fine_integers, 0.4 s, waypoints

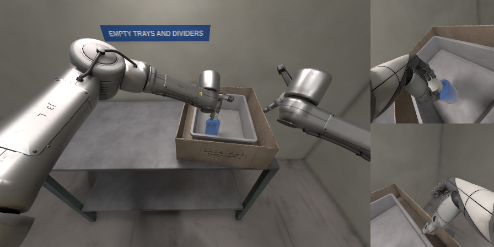R 629 -377 267, 52 17 -84, 30 -95 0, 91, tips 10 -3 134, 25 104 135, 7 105 135, -12 105 131. L 721 -153 159, -1 1 -100, -90 43 1, 39, tips 14 -20 134, 24 -73 135, 5 -78 135, -12 -70 131. Camera 141 -4 605, 75 -1 -66, -1 -100 0
62946,-37703,26729,-28940,-4422,-8653,9114,983,-293,13386,2455,10411,13537,674,10472,13541,-1161,10501,13148,72091,-15306,15886,16709,-26565,-190,3912,1355,-2005,13416,2382,-7281,13504,508,-7795,13542,-1181,-6977,13137

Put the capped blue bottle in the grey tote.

62945,-37704,26729,-28916,-4563,-8644,9129,1030,-293,13393,2454,10425,13534,669,10482,13531,-1160,10515,13147,72090,-15308,17086,16767,-26622,-17,6839,1187,-687,13417,2510,-9381,13607,688,-9509,13546,-1183,-9482,13143
